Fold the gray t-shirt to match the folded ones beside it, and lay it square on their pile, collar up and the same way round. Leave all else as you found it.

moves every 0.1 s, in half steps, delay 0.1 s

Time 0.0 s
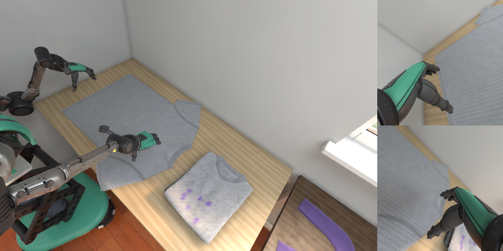C553 R472682350499600500555501584096t515488623i521606624m504606625r487607622l472604602e421592267 L385674437500600500446499416096t515512623i521394624m504394625r487393622l472396602e316688407

hold
B499497498
B498489494
B495478488
B493469482
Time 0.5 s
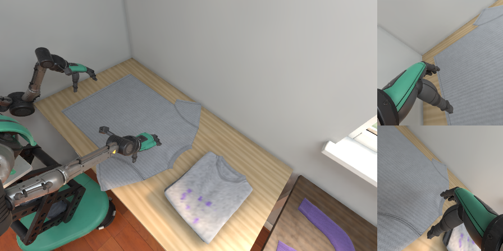C553 R476682344500600499557501582096t515488623i521606624m504606625r487607622l472604602e423592262 L391674432500600499444499417096t515512623i521394624m504394625r487393622l472396602e321688404

B490462478
B490458476
B490458476
B491462478
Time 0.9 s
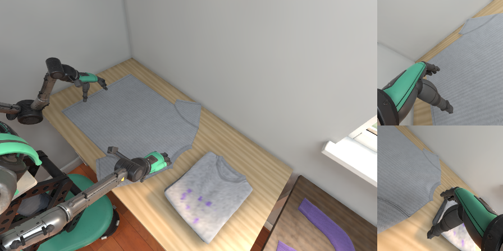C553 R489683320499600500562500578096t515488623i521606624m504606625r487607622l472604602e430592244 L410674414499600500438500421096t515512623i521394624m504394625r487393622l472396602e337688392

B492468482
B494476487
B497487493
hold
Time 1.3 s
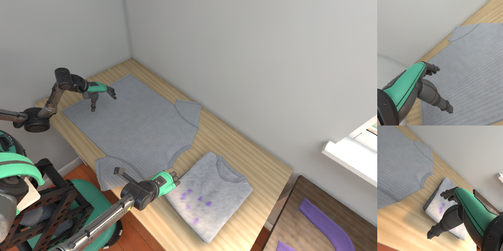C553 R494683308499600501564500576096t515488623i521606624m504606625r487607622l472604602e433593232 L419674404499600500436500423096t515512623i521394624m504394625r487393622l472396602e346688384

hold
hold
hold
hold
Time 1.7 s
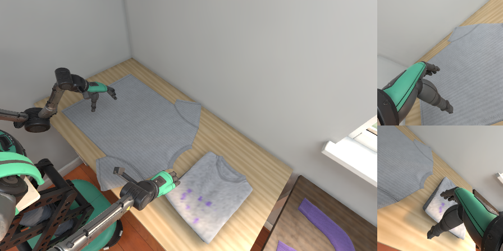C553 R493682309499600500564501576096t515488623i521606624m504606625r487607622l472604602e433592232 L418674406500600500436499423096t515512623i521394624m504394625r487393622l472396602e346688384

R500498498 L502494498e509502478
R498486500e498502488 L500484500e521498444
R498468502e499498478 L498470500e517480444
R500454498e501488476 L498454498502500500500e507460466
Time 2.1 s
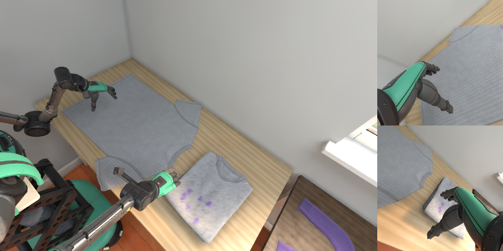C553 R493679309499600500564500576096t515488623i521606624m504606625r487607622l472604602e433593230 L418671405500600499436499423096t515512623i521394624m504394625r487393622l472396602e349687376

R500444496e498476480 L498442498e502446486
R498446498502500500500e500472484 L500446498e500448490
R500452502e502470488 L500454500e498450490
R500456502500500500500e504470490 L500458502e496452490
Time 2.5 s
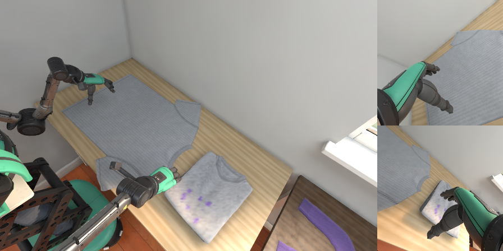C553 R493667309499600501564500576096t515488623i521606624m504606625r487607622l472604602e433587226 L418659405499600500436500423096t515512623i521394624m504394625r487393622l472396602e350676373

R500458500e506470492 L500458502e496454490
R500458500e504468492 L500458500e496454490
R500460500e506468494 L500460500e496454488
R500466500498500500500e508468496 L500468500e492458486
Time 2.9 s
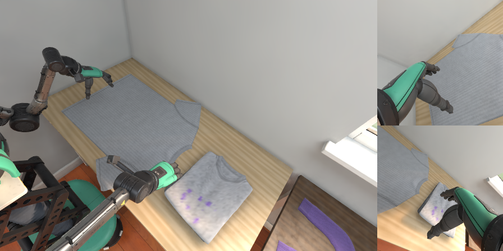C553 R493660309499600501564500577096t515488623i521606624m504606625r487607622l472604602e434581224 L418651405499600500436500423096t515512623i521394624m504394625r487393622l472396602e349666371

R500480500e510476498 L500482502e490470486
R500496500
L500502500
hold
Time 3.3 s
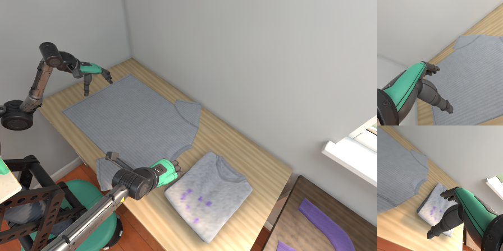C553 R493658309499600500564501576096t515488623i521606624m504606625r487607622l472604602e435578224 L418649405499600500436500423096t515512623i521394624m504394625r487393622l472396602e348663369

R500496502
hold
R496498502t500505501i500495501m500494500r500495500l500496502 L496498502t500495501i500505501m500506500r500506500l500504502
R492502504t500511501i500489501m500489500r500489500l500492504 L490502504t500489501i500511501m500511500r500511500l500508504e490504510
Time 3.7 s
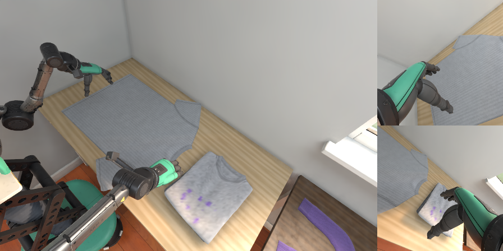C553 R493658309499600500564501576096t515491624i521602625m504603625r488604622l472602603e435578224 L417649406499600500436500423096t515509624i521398625m504397625r488396622l472398603e348663370

R488506506t500511501i500488501m500488500r500488500l500492504 L484508506t500489501i500512501m500512500r500512500l500508504e482506516
R484508508t500513500i500488500m500488500r500488500 L480510508t500487500i500512500m500512500r500512500e476508517
R480508510t500512500i500489500m500488500r500488500l501494503 L476512511498500500500t500488500i500511500m500512500r500512500l501506503e469508521
R476512511t500512500i500489500m500488500r500488500l501490503 L470514513t500488500i500511500m500512500r500512500l501509503e461510527
